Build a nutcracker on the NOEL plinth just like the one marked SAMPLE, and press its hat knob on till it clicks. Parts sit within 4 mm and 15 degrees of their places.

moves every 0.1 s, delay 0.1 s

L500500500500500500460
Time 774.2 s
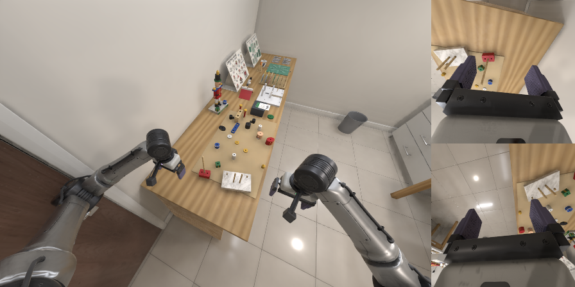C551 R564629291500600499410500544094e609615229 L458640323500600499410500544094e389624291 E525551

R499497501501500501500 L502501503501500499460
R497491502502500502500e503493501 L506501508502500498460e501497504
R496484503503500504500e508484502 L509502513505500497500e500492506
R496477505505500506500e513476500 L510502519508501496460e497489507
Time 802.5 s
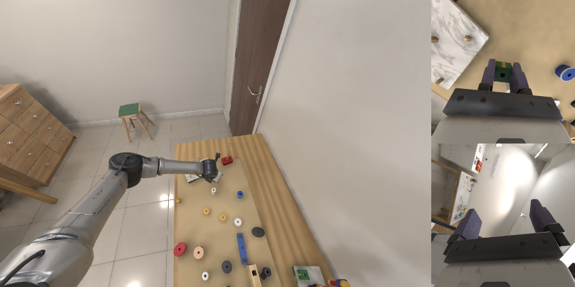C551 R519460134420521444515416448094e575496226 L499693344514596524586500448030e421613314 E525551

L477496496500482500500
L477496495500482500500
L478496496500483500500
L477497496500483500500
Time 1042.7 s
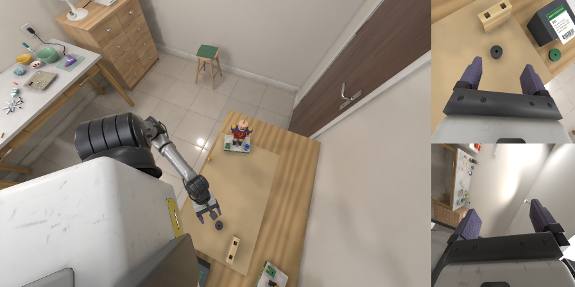C567 R446456149403521515475416452094e550492177 L496687236528570435408501461074e428644325 E569567

B471473546
B463468556
B457464564
B452463569
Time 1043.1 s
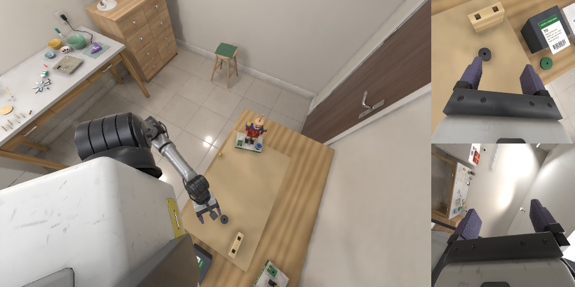C567 R445457147403521512476416452094e549493178 L492688235530570436409500458074e422645323 E569567

B447464572
B446467572
B446472570
B449478564
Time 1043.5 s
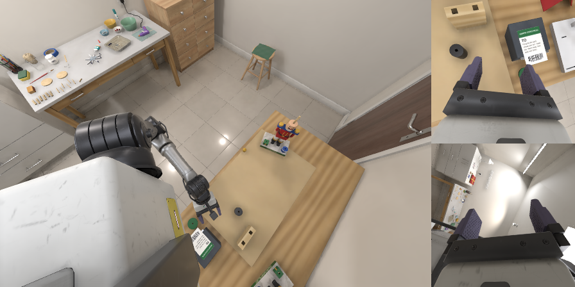C567 R446456146403520511477416451094e549493178 L492688234530570436410500457074e422645322 E569567

B455482556
B463487546
B473492534
B484496521
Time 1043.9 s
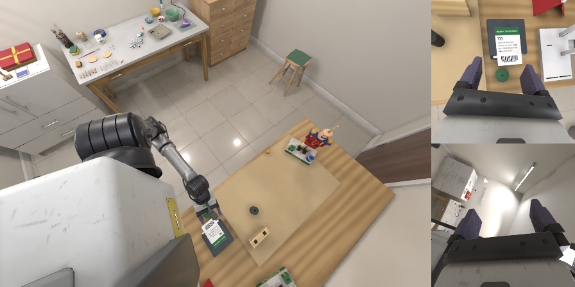C567 R442454147403520512476416452094e545491178 L489686234530570435409500458074e419643323 E569567

hold
hold
hold
hold
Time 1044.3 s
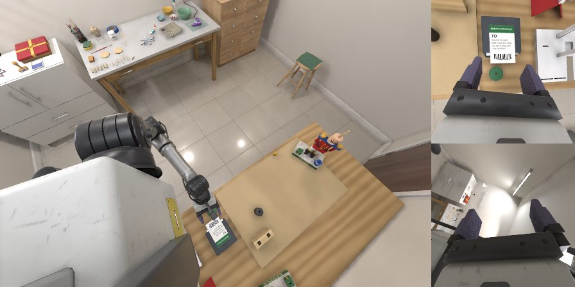C567 R446457150403521514475416452094e550493178 L496688236529570435408501460074e428645326 E569567

hold
hold
L500501500
L500505500
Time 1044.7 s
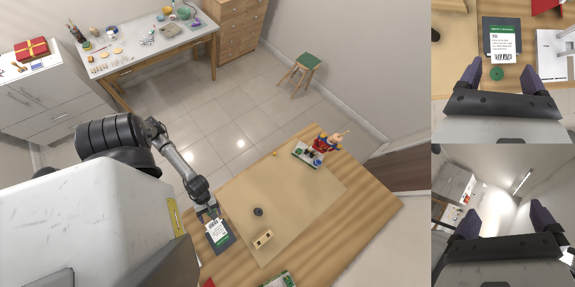C567 R446457151403521514475416452094e550493180 L495688238529570435408501460074e427645328 E569567

L501510501
L502516500
L502523500
L501530500500499500500
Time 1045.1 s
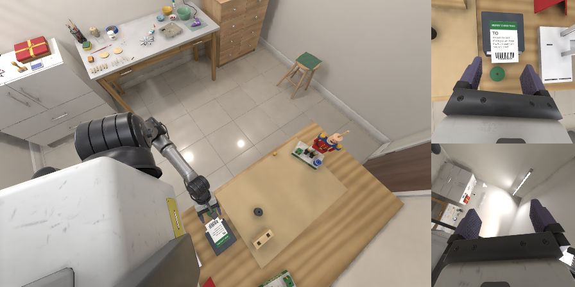C567 R446457151403521514475416452094e550493180 L495694238529570435408501460074e428646328 E569567

L501535501
L501532501
L502525502
L500516502
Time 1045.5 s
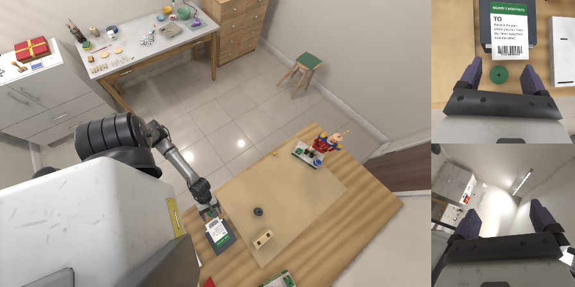C567 R446457151403521514475416452094e550493180 L496708239529570435409500459074e430648325 E569567

L500510501
L500505500
hold
hold
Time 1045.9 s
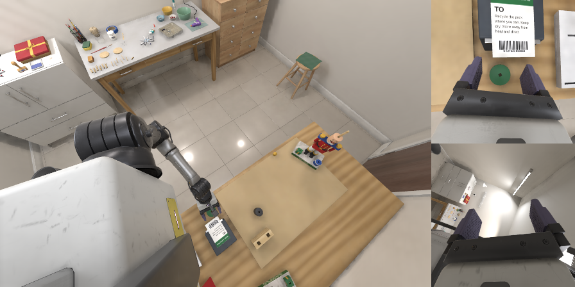C567 R446457151403521514475416452094e550493180 L496712239529570435409500459074e431648324 E569567

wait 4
L501500501
hold
hold
hold
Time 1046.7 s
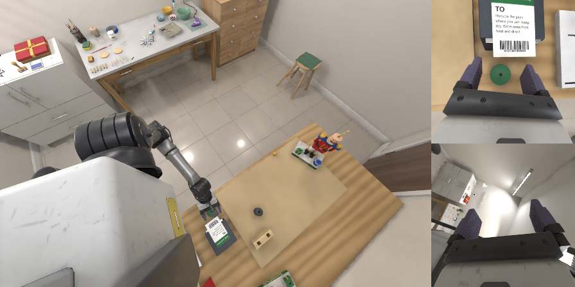C567 R446457151403521514475416452094e550493180 L496712239529570435409500459074e431648325 E569567

L499505500500499500500
L499510500
L499516499500499500500
L501521499500499500500
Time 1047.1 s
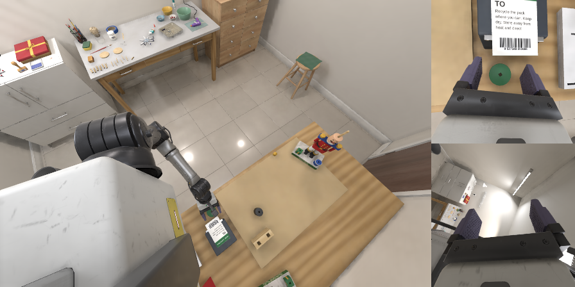C567 R446457151403521514475416452094e550493180 L496715239530570435409500458074e431649324 E569567

L500521500500499500500
L500518500
L499512501
L500506500
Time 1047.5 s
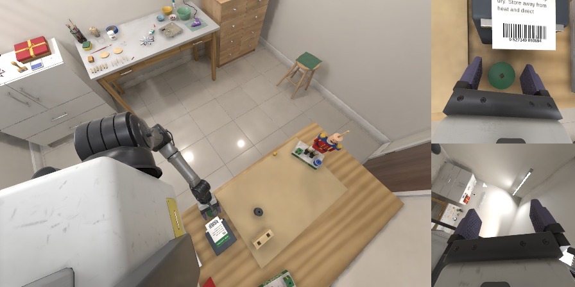C567 R446457151403521514475416452094e550493180 L496723239531570436410501457074e433650321 E569567

L500503500
hold
hold
L500500500500500500476
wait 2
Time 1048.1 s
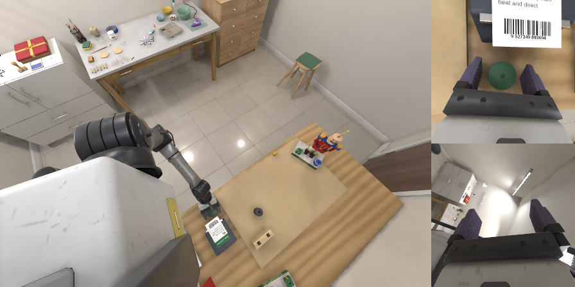C567 R446457151403521514475416452094e550493180 L496725239531570436410501457074e434651321 E569567

hold
hold
hold
L500499500
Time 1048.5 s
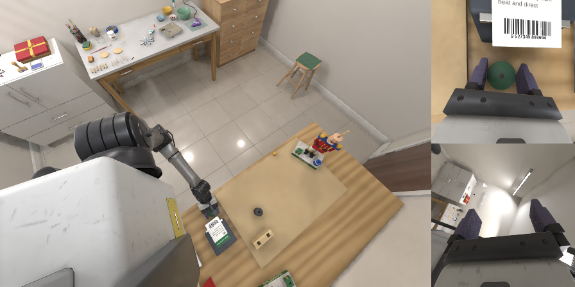C567 R446457151403521514475416452094e550493180 L496725239531570436410500457055e434651321 E569567

L500494501
L500489503
L501484510e499493514
L503481516
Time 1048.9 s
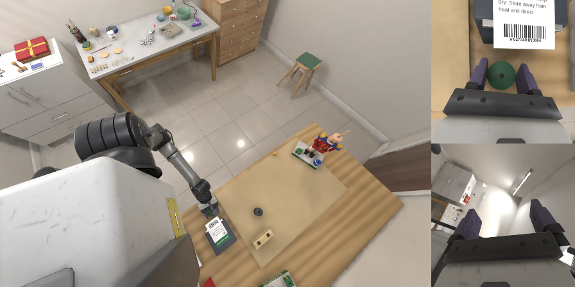C567 R446457151403521514475416452094e550493180 L496721240531570436410501457054e433650322 E569567

L504484519
L503489515
L502494508
L500498503
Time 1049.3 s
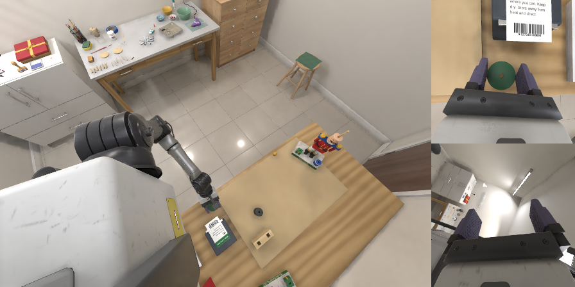C567 R445455150403521514475416452094e549491180 L497713246531570436410501457054e432644329 E569567

hold
L500500500
L501499501
L502495508500501500500
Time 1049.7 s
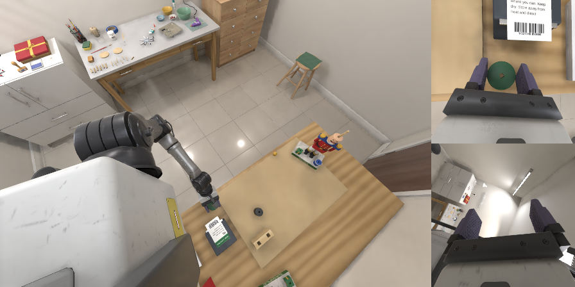C567 R445455150403521514475416452094e549491180 L497713247531570436410500457054e432644330 E569567

L503491517
L505488528
L506486535
L510484539
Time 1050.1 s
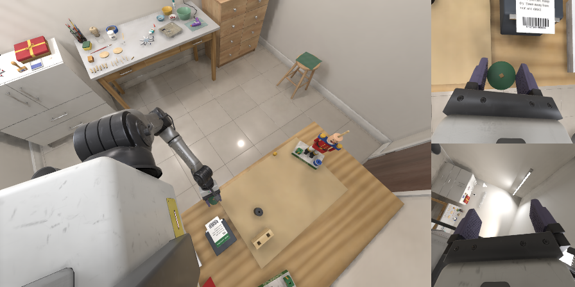C567 R445455150403521514475416452094e549491180 L498709256530570436409501458054e434639336 E569567

L516483540500501500500
L525482538
L532480535
L536480528500501500500
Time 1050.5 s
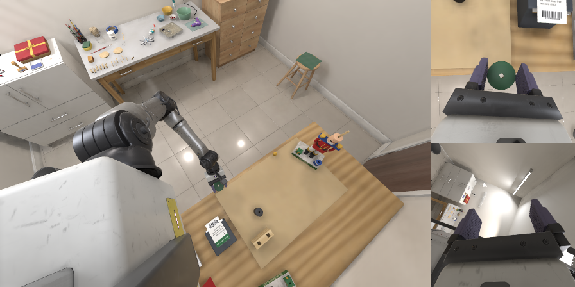C567 R445455150403521514475416452094e549491180 L507701273530570435409501459054e439628349 E569567

L539480520e526489510
L543481513
L544482510
L540484508500501500500
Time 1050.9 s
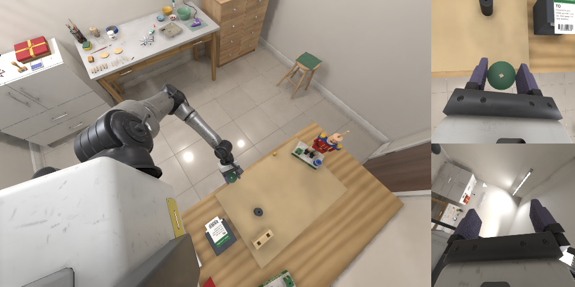C567 R446457151403521514475416452094e550493180 L526694282529570435409500460054e451625355 E569567

L534487507
L527490506
L521493504
L513495502
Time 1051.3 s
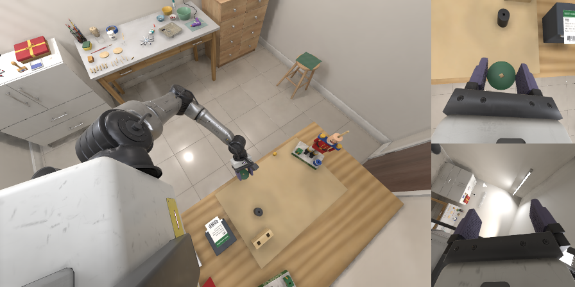C567 R446457151403521514475416452094e550493180 L539689285528570435408500461054e460625354 E569567

L507497501
L503499501
L501499500
hold
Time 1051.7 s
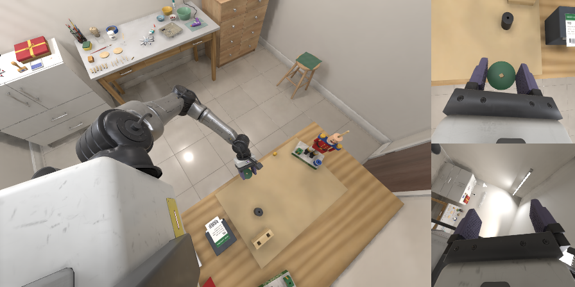C567 R446457151403521514475416452094e550493180 L542687285528570435408500460054e463625354 E569567

hold
B501500499
B508502495
B520505489
B534507481
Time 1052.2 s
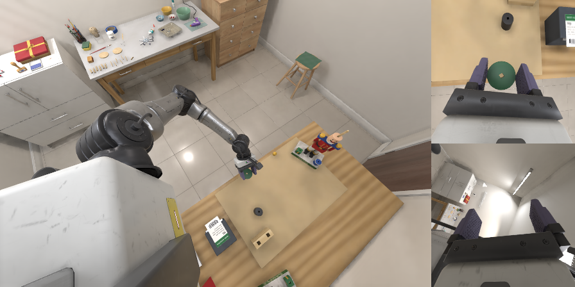C567 R445455150403521514475416452094e550491180 L541686284529570435408500460054e463623353 E569567

B545510474
B553514469
B557516467
B557517467
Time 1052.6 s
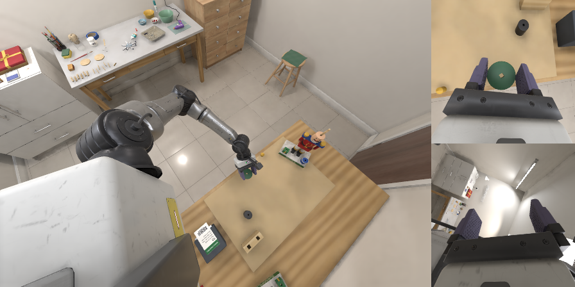C567 R447455153403521515474416453094e551491180 L545685285528570434408500462054e467623355 E569567

B552517469
B543516474
B533513480
B521508487
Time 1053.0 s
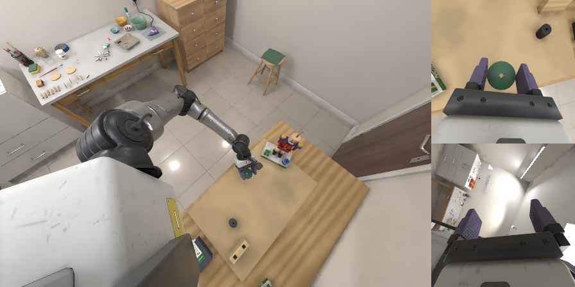C566 R445456157403521514475416452094e549492186 L542686291529570435408501460054e462624359 E569567

B509503494
hold
hold
hold
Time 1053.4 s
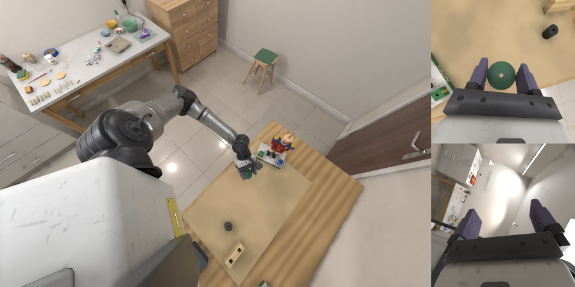C567 R446456150403521514475416452094e550492180 L542686285529570435408500460054e463624353 E569567

hold
hold
hold
L500497504
L501494510
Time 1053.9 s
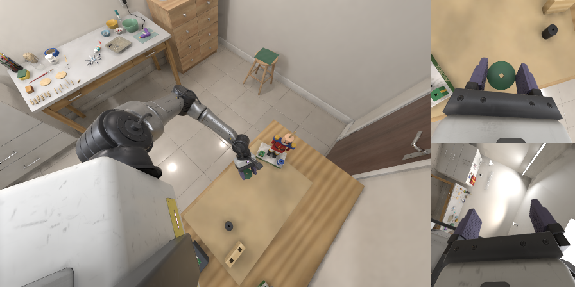C567 R445455151403521514475416452094e549491179 L541685284528570435408500461054e462623353 E569567

L503490517
L505486523
L506481530
L507478537500501500500
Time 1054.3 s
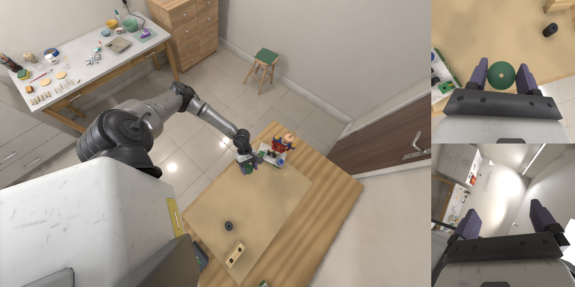C567 R446456151403521514475416452094e550492180 L544682292529570435408501460054e462621356 E569567

L508475541
L510474541
L513473541
L519471540
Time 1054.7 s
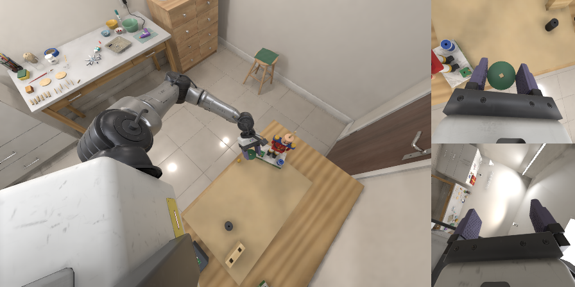C567 R446456151403521514475416452094e550492180 L547672309528570435408501461054e460613361 E569567

L526471534500501500500
L531472527
L536473521
L539473517
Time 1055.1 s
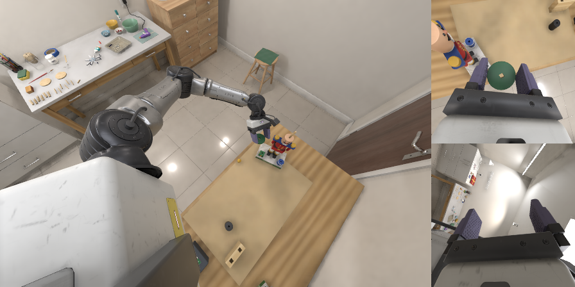C567 R446456151403521514475416452094e550492180 L558659324528570434408500462054e466608363 E569567

L542472513
L542472510500501500500
L538475507
L533480505
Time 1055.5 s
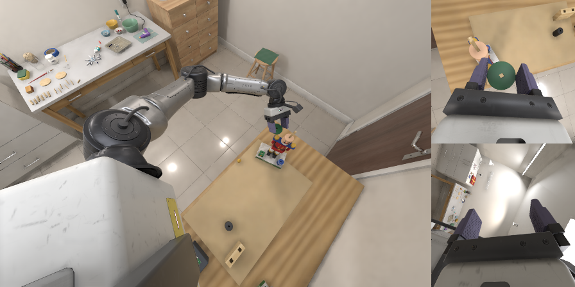C567 R446456151403521514475416452094e550492180 L575647331527570434407500463054e482605360 E569567

L524486503
L517490503
L510494502
L506496501
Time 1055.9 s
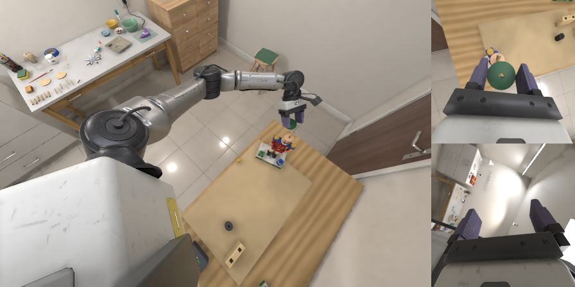C567 R446456151403521514475416452094e550492180 L587640332527570434407500463054e493602356 E569567

hold
hold
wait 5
L499500500
hold
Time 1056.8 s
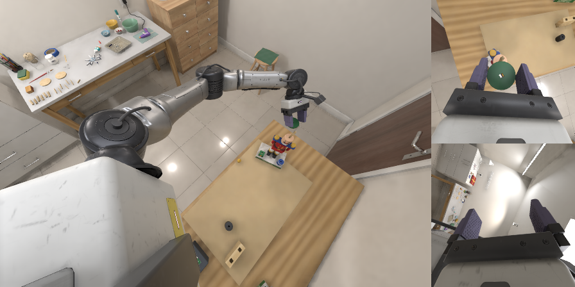C567 R446456151403521514475416452094e550492180 L588639333527570434407500463054e495602355 E569567

hold
hold
L502500494
L505500489
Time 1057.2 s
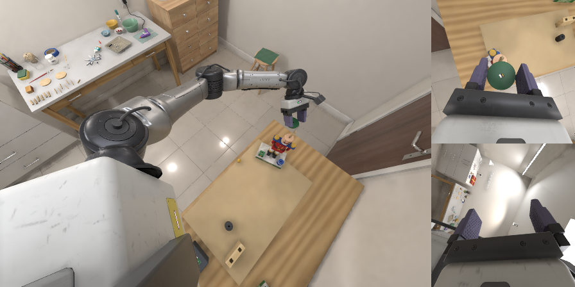C567 R446456151403521514475416452094e550492180 L588639333527570434407500463054e495602355 E569567

L507501484
L507501483
L505502486500499500500
L503502490
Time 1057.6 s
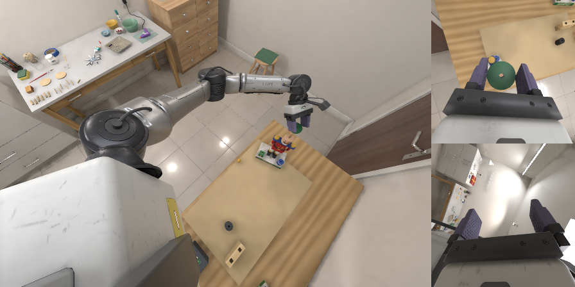C567 R446456151403521514475416452094e550492180 L591639326527570434407500462054e497603354 E569567

L502502494
L501503497
L500504500
L500505501
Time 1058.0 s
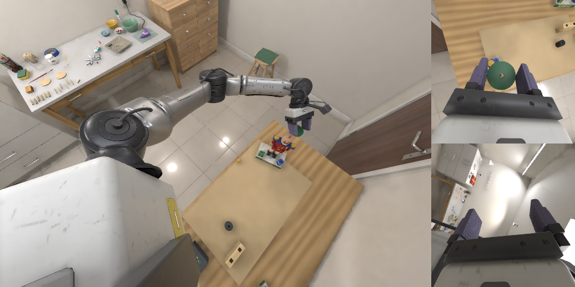C567 R446456151403521514475416452094e550492180 L592640323527570434408500462054e498603353 E569567

L500506500
L499506499
L499504500
hold
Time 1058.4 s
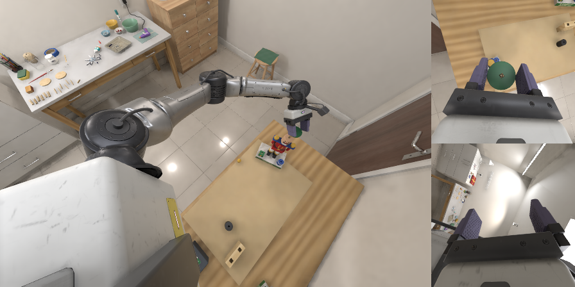C567 R446456151403521514475416452094e550492180 L591643323527570434408500462054e497604352 E569567

hold
hold
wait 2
L500506500
L500513501
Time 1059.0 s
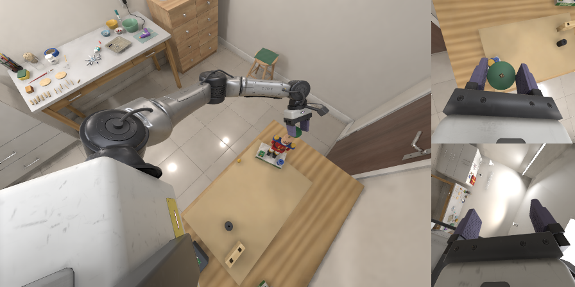C567 R446456151403521514475416452094e550492180 L591643324527570434408500462054e497605352 E569567

L500522500
L502526500
L501524499
L500517500
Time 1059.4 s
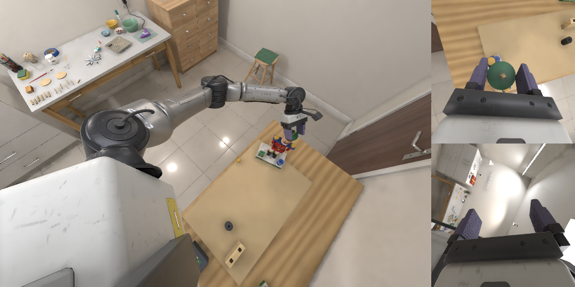C567 R446456151403521514475416452094e550492180 L592651324527570434408500462054e498608350 E569567

L500510500501500500500
L500506500
L500503500
hold
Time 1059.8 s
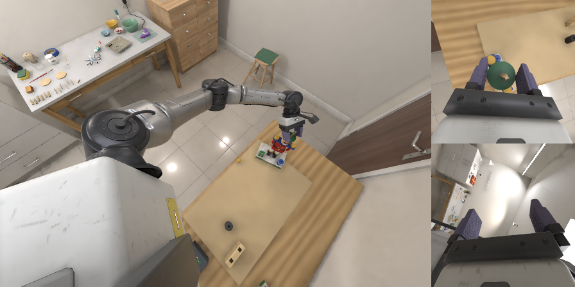C567 R446456151403521514475416452094e550492180 L592657324527570434407500462054e499610348 E569567

hold
L500501500500500500514
L500501500500500500510
hold
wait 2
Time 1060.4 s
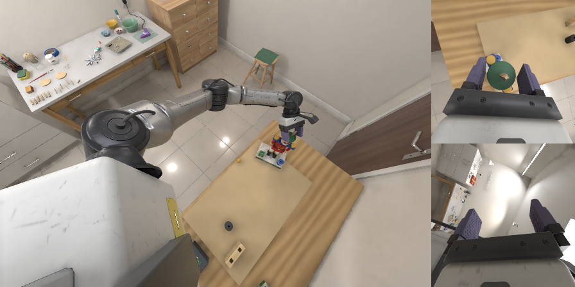C567 R446456151403521514475416452094e550492180 L592657324527570434407500462066e499610348 E569567

L500499500
L500496500
L499492501
L499485501
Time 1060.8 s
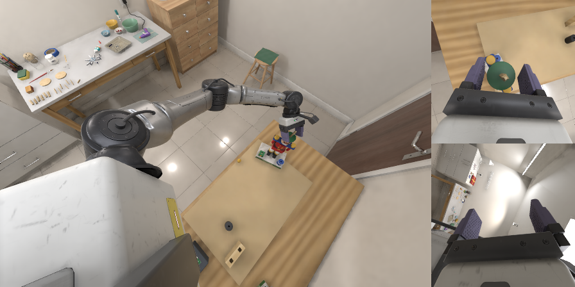C567 R446456151403521514475416452094e550492180 L592656324527570434408500462064e499610348 E569567

L498477502
L493471499500500500496
L486467493
L478476481500501500500
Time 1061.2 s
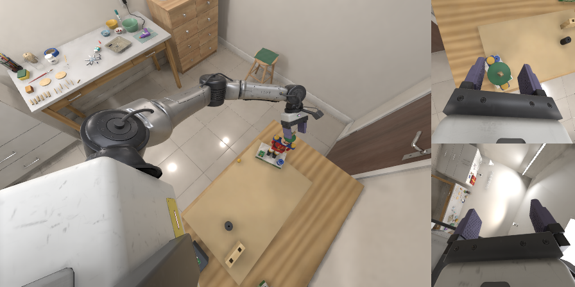C567 R446456151403521514475416452094e550492180 L590647324528570435408501462064e496606352 E569567

L473495469500501500506e478499512
L470513461499501500500
L470522459
L471527460499501500500
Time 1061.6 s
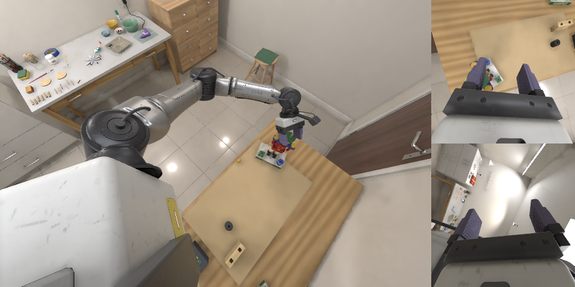C567 R446456151403521514475416452094e550492180 L579643312527571435407501463060e487606357 E569567

L473528461
L473528461500501501500
L474527461
L474527460500501500500
